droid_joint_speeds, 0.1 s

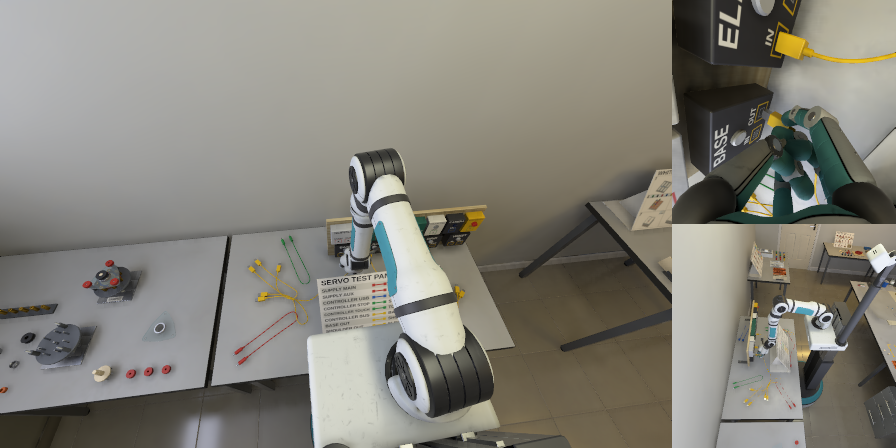R joints -6 69 112 9 -28 -145, 550 31 869, 46 -3 -89, -70 61 -38, 20, tips 0 32 89, 12 -7 145, -1 -9 125, -10 9 145, 17 5 105. Torso joints 938. Base. Camera 16 177 1876, 59 -9 -80, -14 -99 0

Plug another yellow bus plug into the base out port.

[-0.02, 0.01, -0.03, 0.02, 0.02, -0.01, 0.88, 0.000, 0.000, 0.000, 0.000, 0.000, 0.000, 0.000, 0.000, 0.000, 0.000, 0.000, 0.000, 0.000, 0.000, 0.000, 0.000, 0.000, 0.000, 0.00]
